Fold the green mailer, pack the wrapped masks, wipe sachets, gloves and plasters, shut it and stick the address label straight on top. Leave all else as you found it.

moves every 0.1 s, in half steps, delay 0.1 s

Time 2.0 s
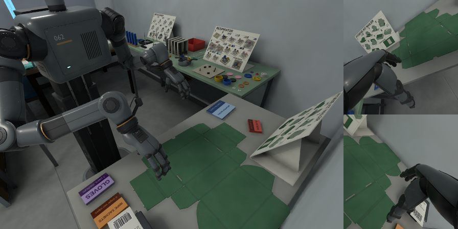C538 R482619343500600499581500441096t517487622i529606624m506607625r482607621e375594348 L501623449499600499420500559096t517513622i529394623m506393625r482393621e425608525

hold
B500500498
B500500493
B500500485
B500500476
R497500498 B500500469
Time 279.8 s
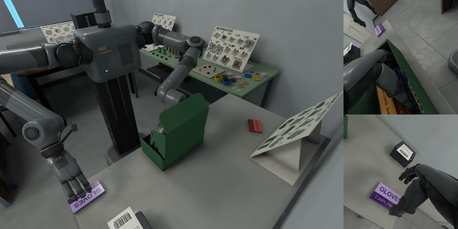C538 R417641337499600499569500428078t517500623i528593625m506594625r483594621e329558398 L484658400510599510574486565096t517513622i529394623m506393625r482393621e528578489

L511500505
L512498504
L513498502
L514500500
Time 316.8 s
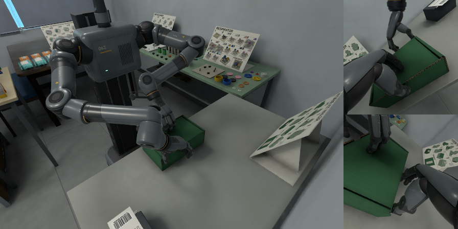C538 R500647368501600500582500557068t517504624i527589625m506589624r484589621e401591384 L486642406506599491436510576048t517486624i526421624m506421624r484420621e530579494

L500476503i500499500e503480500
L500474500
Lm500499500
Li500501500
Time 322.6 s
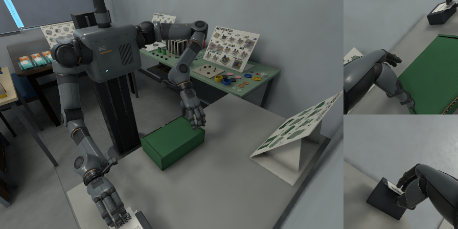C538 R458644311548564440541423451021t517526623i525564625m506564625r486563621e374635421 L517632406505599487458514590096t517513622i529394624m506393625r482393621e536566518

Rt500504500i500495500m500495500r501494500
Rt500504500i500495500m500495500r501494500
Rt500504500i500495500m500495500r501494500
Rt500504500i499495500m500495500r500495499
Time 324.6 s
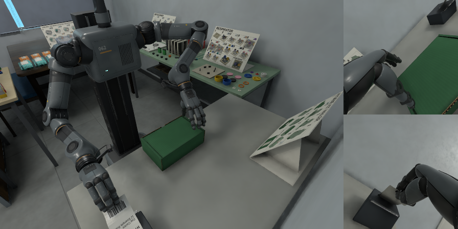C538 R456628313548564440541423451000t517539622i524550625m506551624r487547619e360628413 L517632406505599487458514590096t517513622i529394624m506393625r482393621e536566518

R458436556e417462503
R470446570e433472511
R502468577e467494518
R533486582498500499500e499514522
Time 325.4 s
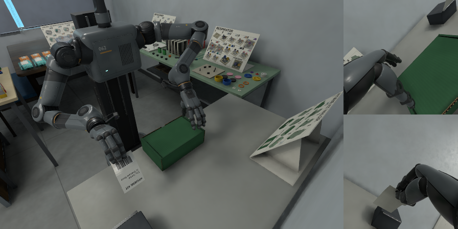C538 R459614346549563439540422451000t517539622i524550625m506551624r487547619e346626418 L517632406505599487458514590096t517513622i529394624m506393625r482393621e536566518

R553500591498498499500e538530527
R556500591e540528526
R555500593e543526526
R550498592498500499500e545524527
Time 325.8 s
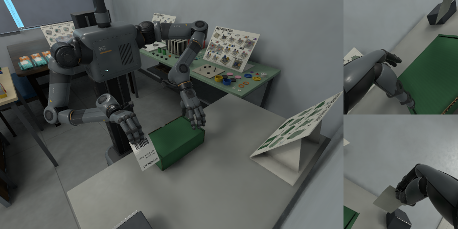C538 R471613366549562439540421453000t517539622i524550625m506551624r487547619e354632424 L517632406505599487458514590096t517513622i529394624m506393625r482393621e536566518

R547498592e545522530
R545500593e544520531
R539504597e537518534
R536510599
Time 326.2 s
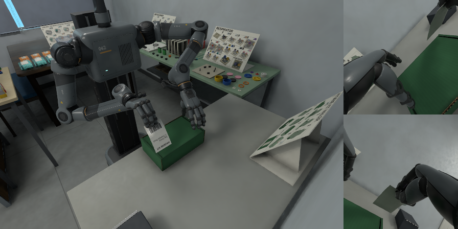C538 R481613386549561438539421453000t517539622i524550625m506551624r487547619e364637431 L517632406505599487458514590096t517513622i529394624m506393625r482393621e536566518

R536510599
R529508577
R513504536
R503502507
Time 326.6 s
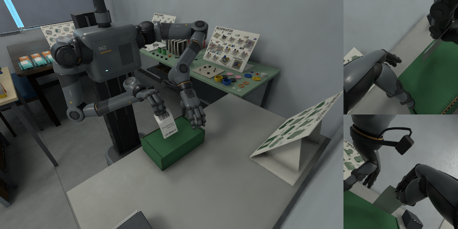C538 R488615404549561438539421453000t517539622i524550625m506551624r487547619e371640439 L517632406505599487458514590096t517513622i529394624m506393625r482393621e536566518

hold
hold
R500528497
R499554494
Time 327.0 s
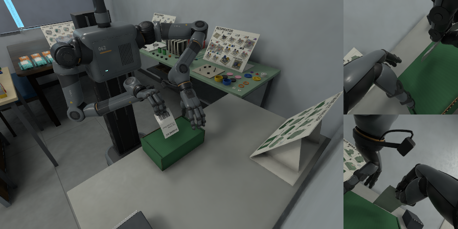C538 R487616404550561438539421453000t517539622i524550625m506551624r487547619e372640439 L517632406505599487458514590096t517513622i529394624m506393625r482393621e536566518

R499562494
R499556494
R501548496e486496488
R502542497
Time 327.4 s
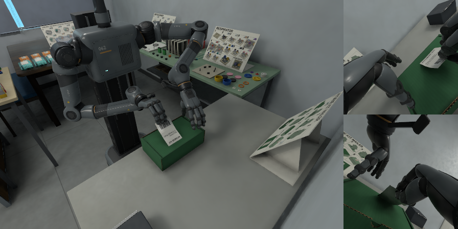C538 R487628403550561438539421453000t517539622i524550625m506551624r487547619e367640439 L517632406505599487458514590096t517513622i529394624m506393625r482393621e536566518

R504532498
R503522500
R500516500
R500516500
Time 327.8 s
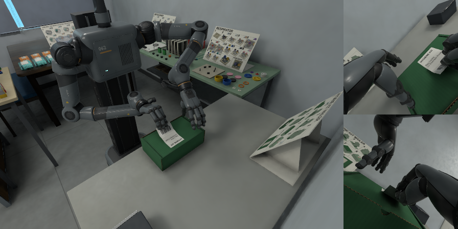C538 R488635402550561438539421453000t517539622i524550625m506551624r487547619e366639438 L517632406505599487458514590096t517513622i529394624m506393625r482393621e536566518

R501510498
R501504498
Ri499489494m500495498
hold
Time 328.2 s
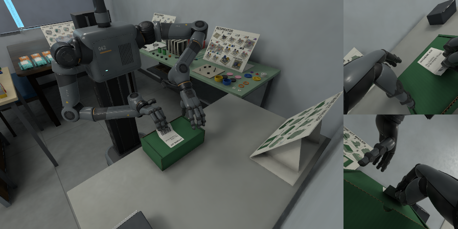C538 R488636402550561438539421453000t517539622i524550625m506551624r487548620e366639437 L517632406505599487458514590096t517513622i529394624m506393625r482393621e536566518

L498502499502502501500
R503502500 L488504499502514501500
R506502502 L480506498503526500500
L475508497504530501500
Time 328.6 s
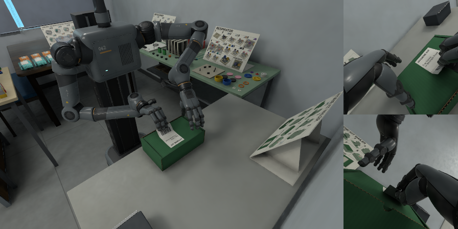C538 R488636402550561438539421453000t517539622i524550624m506551624r487548620e366639438 L515632406504599488465513593096t517513622i529394624m506393625r482393621e536565518

L473510496506532502500
L473508496504532501500
L475506494504532501500
L476508493504532501500
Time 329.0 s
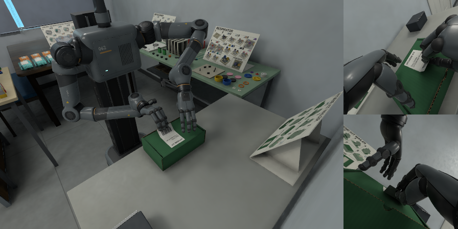C538 R489636403550561438539421453000t517539622i524550624m506551624r487548620e367639438 L510634405501600490485510598096t517513622i529394624m506393625r482393621e536564517

L475506490504532501500e497474476
L474508492504532501500
L475508490504530501500
L481512492506522502500
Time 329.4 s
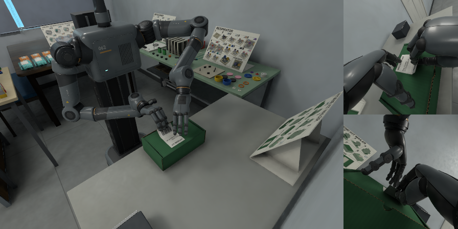C538 R489636403550561438539421453000t517539622i524550624m506551624r487548620e367639438 L504636404499600494512506599096t517513622i529394624m506393625r482393621e535559512

Rt502513496i499490496r500498499 L486510492507516500500
L490512493507512497500
L490512493507510497500
L493514495
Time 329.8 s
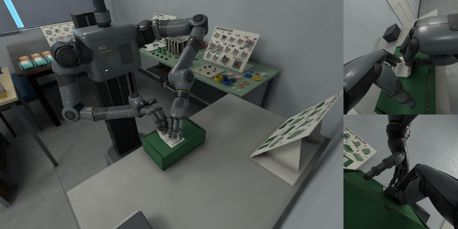C538 R489636403550561438539421453000t517539622i524551624m506551624r487548620e367639438 L501638402499600499523502597096t517513622i529394624m506393625r482393621e534556506

L500512497
L500514500500502500500
L500516500
L500516500
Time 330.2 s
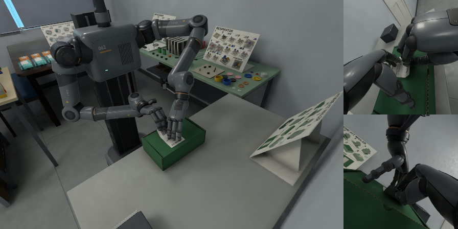C538 R488636403550561438539421453000t517539623i524551624m506551624r487547620e366639438 L500640402499600500526500597096t517513622i529394624m506393624r482393621e534557504

hold
hold
Lm500498500
hold
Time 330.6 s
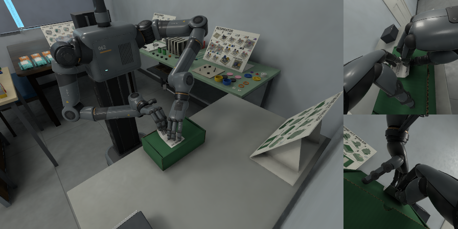C538 R488636403550561438539421453000t517539623i524551624m506551624r487547619e367639438 L500641402500600498526502596096t517513622i529394624m506394624r482393621e534557504

R502502497 Lm500498501
hold
hold
hold
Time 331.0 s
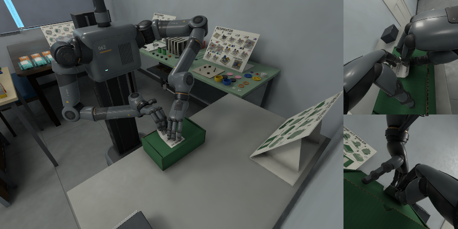C538 R489636403550561438539421453000t517539623i524551624m506551624r487547619e367639437 L500641402500600498526502596096t517513622i529394624m506394625r482393621e534557504

Rt501506498i500494498m500498499
Rt500499500i500499500m500499500r500499500
Ri500501500m500501500r500501500 Lm500497500
Rt500499500i500502500m500502500r500502500
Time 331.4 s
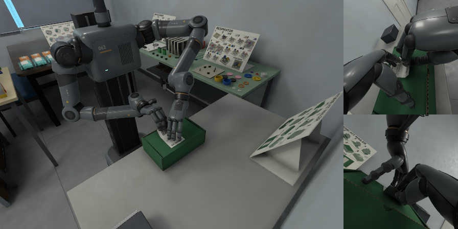C538 R489636403550561438539421453000t517538623i524551625m506551624r487547619e367639437 L500641402500600498526502596096t517513622i529394624m506394625r482393621e534557504

Rt500498500i500503500m500503500r500503500
Rt500497500i500503500m500503500r500503500
Rt500489500i501511500m500511500r499514501
Rt500486500i501512500m500511500
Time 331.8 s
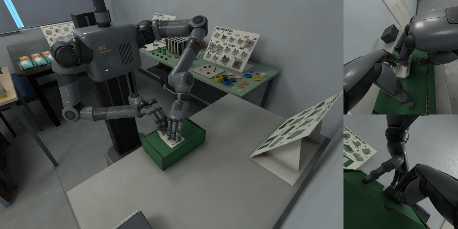C538 R489637403550561438539421453003t517535623i524555625m506555624r487551619e367639437 L500641402500600498526502596096t517513622i529394624m506393625r482393621e534557504

Rt500486500m500509500 Lm500497500
Rt500490500r499506501
hold
Rt500498501
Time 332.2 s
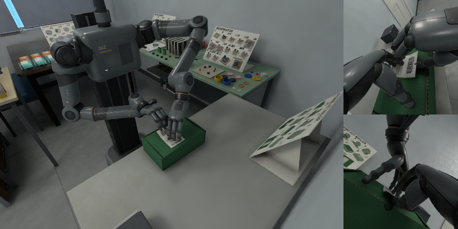C538 R489637403550561438539421453028t517521623i525565625m506565624r486563621e367639437 L500641402499600498526502596096t517513622i529394624m506393624r482393621e534557504

Rt499499501 Lm500496500
Rt499501501
Rt499502500
R497498500
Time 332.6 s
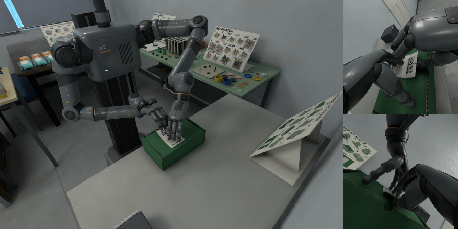C538 R489636403550561438539421453029t517521624i525566625m506566624r486566621e367639437 L500641402500600498526502596096t517513622i529394624m506393624r482393621e534557504

R493490507t500503500
R487482515
R481474523t500503500
R476468520 Lm500502501
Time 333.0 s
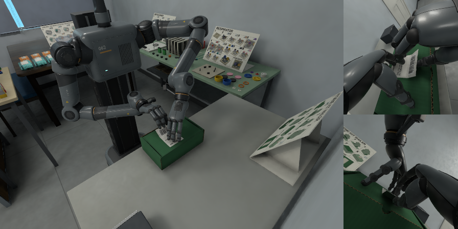C538 R487634404550561438539421453027t516522624i525566625m506566624r486566621e366639438 L500641401499600498527502596096t517513622i529394624m506389624r482393621e534557504

R469466510
R460464484502500501500t500504499 L503514502m500504502
R454468450505500503500t499503499 L503512502t499498501m500505502
R456472424508500506500e467490474 L502512501m500506502
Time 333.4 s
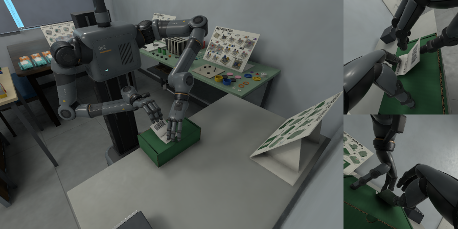C538 R479627404550562439540422452024t517525624i525566625m506566624r486566621e360638440 L500641402499600498527502596096t518514622i529394623m506388624r482393621e534557504

R461478413510502510500e475488465 Lm500507502
R470482410514502512500t500501500e489486460 Lm500507502
R478486406515500513500e499484453 Lm500508502
R481488406517500514500e504482442 Lt500501500
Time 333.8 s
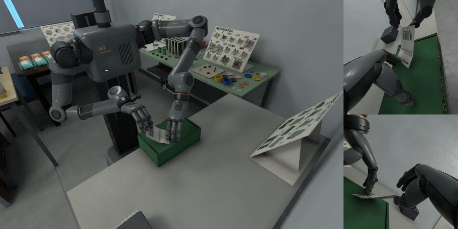C538 R471623385545571445545429446023t517526623i525566625m506566624r486566621e355636433 L500641401499600498527502596096t517512622i529393623m506389624r482393621e534558504

R481486403518502516500t500499500e506476433 Lm500509502
R484488425515502513500 Lm500510502
R493494465
Rt500499500 Lm500510501
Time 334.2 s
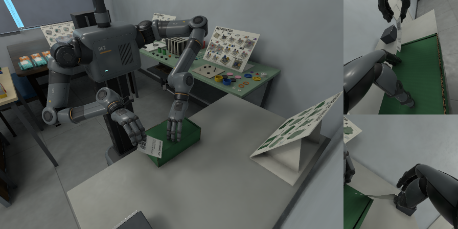C538 R467621368537580454551441438023t516526623i525566625m506566624r486566621e355631421 L499641401499600498527502596096t517513622i529394623m506390624r482393621e534558504

R502500501500500500500 Lm500510501
R503500500 Lm500511502
Rt501499500 Lm500511502
hold
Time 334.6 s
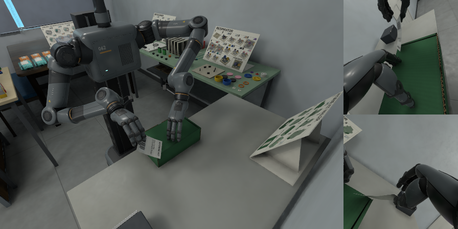C538 R467621368537581454551441438024t516525623i525566625m506566624r486566621e355631420 L500641401499600498527502596096t517513622i529394623m506391624r482393621e534558504

Lm500511502
hold
hold
Lm500512503
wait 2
Rt499500501
Lm500512502
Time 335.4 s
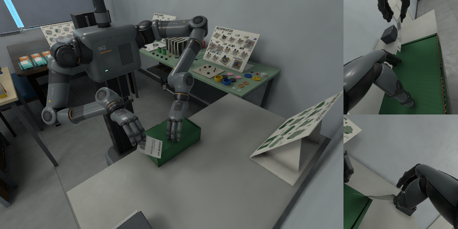C538 R467620368537580454551441438025t517524623i525566625m506566624r486566621e355631420 L500640401499600498527502596096t517513622i529394623m506392625r482393621e534558504

hold
Rt500501500
hold
hold
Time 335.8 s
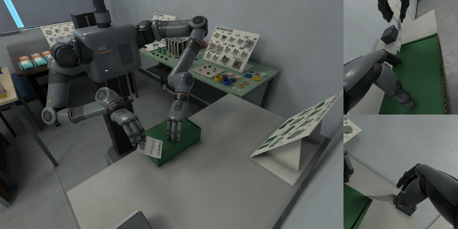C538 R467621368537581454551441438025t516524624i525566625m506566624r486566621e355631420 L500640401499600498527502596096t517513622i529394623m506392625r482393621e534558504

Lm500513502
hold
hold
Rt500500499
hold
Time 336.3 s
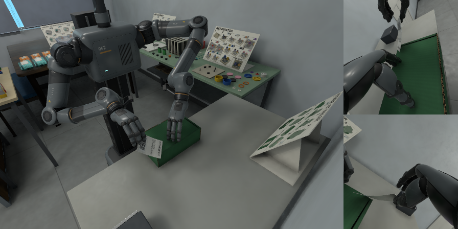C538 R467621368537581454551441438024t517525624i525566625m506566624r486566621e355631420 L500640401499600498527502596096t517513622i529394623m506393625r482393621e534558504

Rt500499500
Rt500499500
hold
hold
